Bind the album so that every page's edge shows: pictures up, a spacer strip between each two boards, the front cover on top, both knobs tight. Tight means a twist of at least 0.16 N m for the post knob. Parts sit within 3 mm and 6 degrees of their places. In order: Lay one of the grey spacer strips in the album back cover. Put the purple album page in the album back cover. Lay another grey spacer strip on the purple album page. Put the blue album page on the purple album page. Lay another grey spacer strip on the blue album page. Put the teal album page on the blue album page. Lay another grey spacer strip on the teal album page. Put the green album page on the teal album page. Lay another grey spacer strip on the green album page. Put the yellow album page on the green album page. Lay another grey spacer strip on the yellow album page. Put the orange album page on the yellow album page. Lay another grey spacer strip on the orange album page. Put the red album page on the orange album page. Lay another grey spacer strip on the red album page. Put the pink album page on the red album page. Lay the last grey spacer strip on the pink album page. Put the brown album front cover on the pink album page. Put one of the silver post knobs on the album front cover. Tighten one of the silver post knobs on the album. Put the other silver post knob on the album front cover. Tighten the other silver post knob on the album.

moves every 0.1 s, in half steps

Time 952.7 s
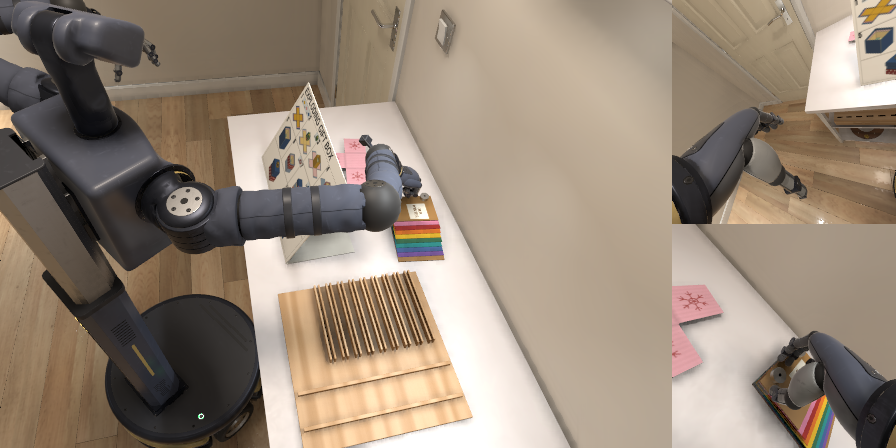C551 R563734467501600500587500549040t515519624i524574625m506574625r490540566l479539560e529651382 L377678523500600500433500426096t515512623i521394624m504394625r487393622l472396602e287632472

R500502500501462502500
R502500499502462499500
R500500500502462499500
R500498500500462500500
R500498500500462500500e501512483
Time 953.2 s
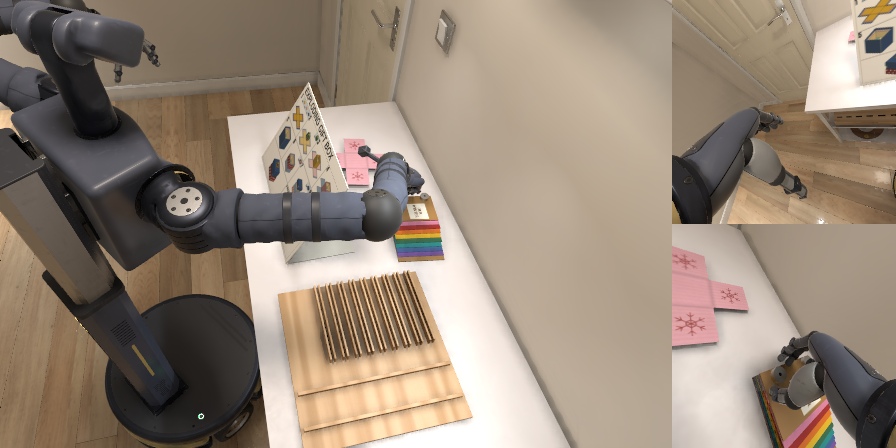C551 R562734467500600500565500576040t515519624i524574625m506574625r490540566l479539560e529652377 L377678523500600500433500426096t515512623i521394624m504394625r487393622l472396602e287632472

R500498500500460500500 Le500500500
R499502498500460500500
R500500500500462500500
R498500501500462500500
R498500499500460500500
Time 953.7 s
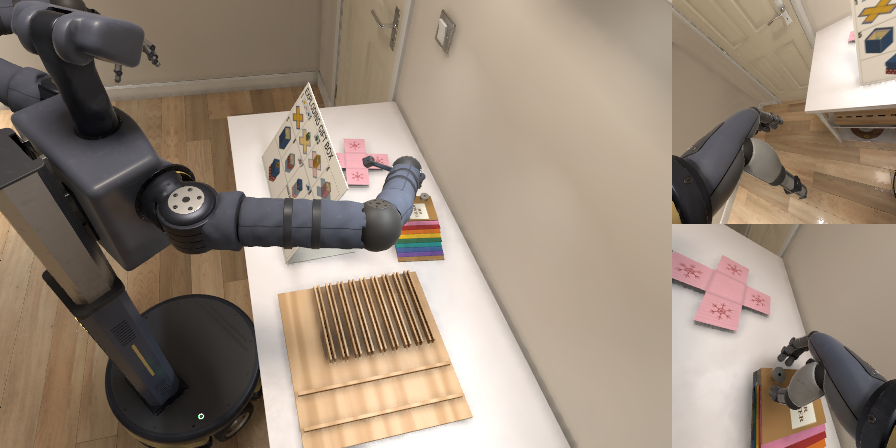C551 R562734467500600500534500594040t515519624i524574625m506574625r490540566l479539560e529656374 L377678523500600500433500426096t515512623i521394624m504394625r487393622l472396602e287632472

R499500498500460500500
R500500500500460500500
R498502501500460500500
R498500501500460500500
R500500500500462500500
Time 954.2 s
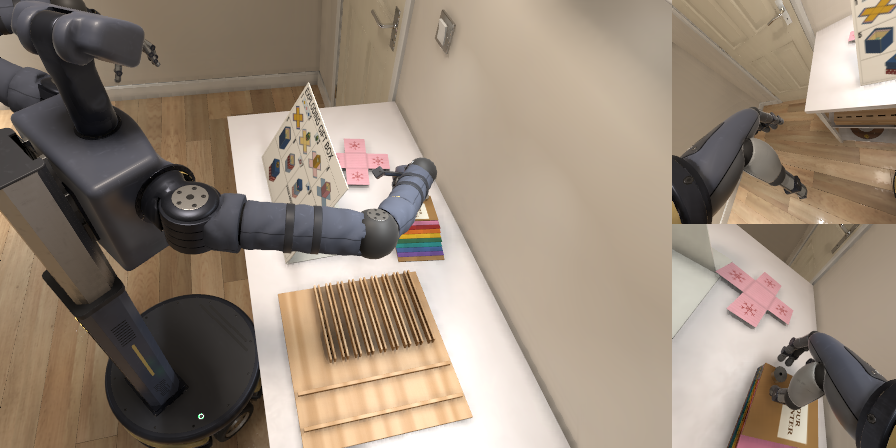C551 R562734467500600500498500600040t515519624i524574625m506574625r490540566l479539560e529664376 L377678523500600500433500426096t515512623i521394624m504394625r487393622l472396602e287632472

R500500500500462500500
R499500498500462500500e498512530
R500500500500460500500
R500500500500460500500
R500502500500462500500
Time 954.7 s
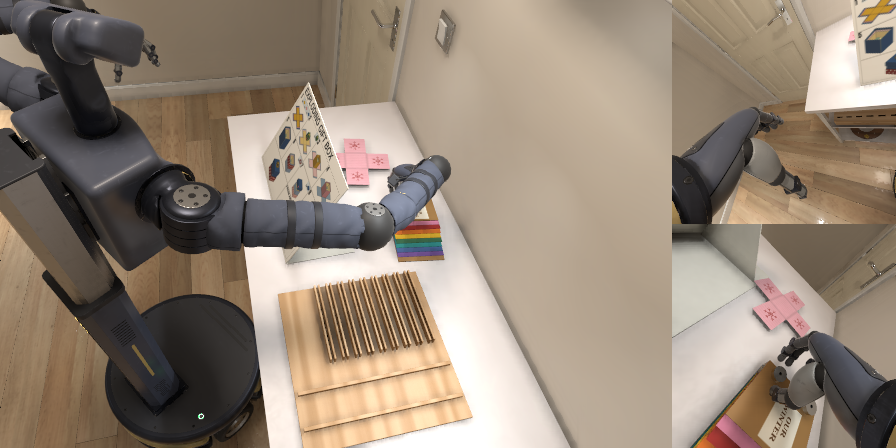C551 R562734467500600500463500593040t515519624i524574625m506574625r490540566l479539560e528668384 L377678523500600500433500426096t515512623i521394624m504394625r487393622l472396602e287632472

R500500500500462500500
R499500498500462500500
R498498499500470500500
hold
R500500500498496499500
